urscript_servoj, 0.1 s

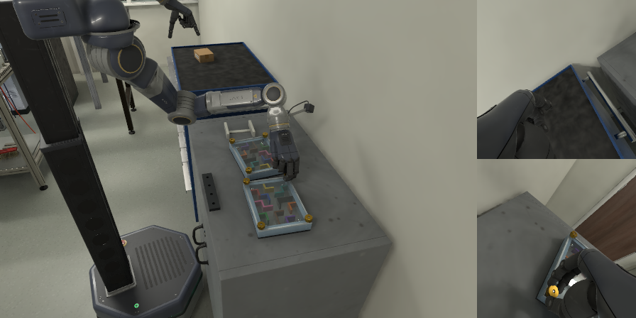R joints -26 43 62 80 -72 -85 65, 468 -403 50, 0 0 -100, -23 -97 1, 10, tips 15 34 124, 24 60 125, 6 58 125, -10 43 56, -22 42 51. L joints 87 93 -65 122 87 -77 30, 402 292 302, 0 0 -100, -99 12 0, 71, tips 15 12 123, 15 -104 124, 6 -44 74, -10 -41 66, -21 -39 60. Torso joints 691. Base. Camera 17 -979 643, 36 72 -60, 90 -44 0
servoj([-0.4585, 0.7467, 1.0810, 1.3999, -1.2490, -1.4893, 1.1376]) # right
rq_move(228) # right
set_thumb([0.015, 0.034, 0.124]) # right
set_index([0.024, 0.060, 0.125]) # right
set_middle([0.006, 0.058, 0.125]) # right
set_ring([-0.010, 0.043, 0.056]) # right
set_little([-0.022, 0.042, 0.051]) # right
servoj([1.5230, 1.6184, -1.1404, 2.1298, 1.5264, -1.3450, 0.5250]) # left
rq_move(66) # left
set_thumb([0.015, 0.012, 0.123]) # left
set_index([0.015, -0.104, 0.124]) # left
set_middle([0.006, -0.044, 0.074]) # left
set_ring([-0.010, -0.041, 0.066]) # left
set_little([-0.021, -0.039, 0.060]) # left
set_torso([0.691])
set_base([0.000, 0.000, 0.0000])

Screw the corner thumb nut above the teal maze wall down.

servoj([-0.4422, 0.7683, 1.0812, 1.3713, -1.2726, -1.5139, 1.1927]) # right
rq_move(255) # right
set_thumb([0.018, 0.056, 0.116]) # right
set_index([0.021, 0.044, 0.119]) # right
set_middle([0.006, 0.051, 0.122]) # right
set_ring([-0.011, 0.042, 0.056]) # right
set_little([-0.021, 0.042, 0.051]) # right
set_thumb([0.015, 0.013, 0.123]) # left
set_index([0.015, -0.106, 0.124]) # left
set_middle([0.006, -0.044, 0.075]) # left
set_base([0.000, 0.000, 0.0001])
